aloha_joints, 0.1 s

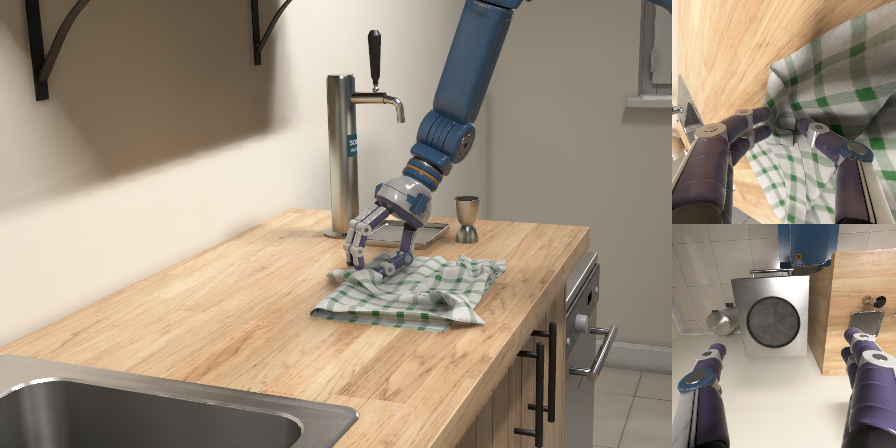R joints 165 1 84 -1 -79 -90, 532 -234 1334, 0 0 -100, 0 100 0, 126, tips 0 -75 146, 12 74 147, -12 74 147. L joints 119 20 98 -118 -32 145, 604 441 943, 38 48 -79, -49 -62 -61, 28, tips 0 23 146, 12 -22 146, -12 -22 146. Torso joints 838. Camera 76 1709 1340, 40 -88 -23, -91 -41 -4
[2.078, 0.341, 1.709, -2.059, -0.556, 2.530, 0.22, 0.000, 0.023, 0.146, 0.012, -0.022, 0.146, -0.012, -0.022, 0.146, 2.871, 0.022, 1.473, -0.022, -1.381, -1.576, 1.00, 0.000, -0.075, 0.146, 0.012, 0.074, 0.147, -0.012, 0.074, 0.147, 0.838]

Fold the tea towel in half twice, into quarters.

[2.072, 0.340, 1.701, -2.057, -0.555, 2.528, 0.23, 0.000, 0.025, 0.146, 0.012, -0.023, 0.146, -0.012, -0.022, 0.146, 2.869, 0.021, 1.470, -0.021, -1.382, -1.576, 1.00, 0.000, -0.075, 0.146, 0.012, 0.074, 0.147, -0.012, 0.074, 0.147, 0.838]
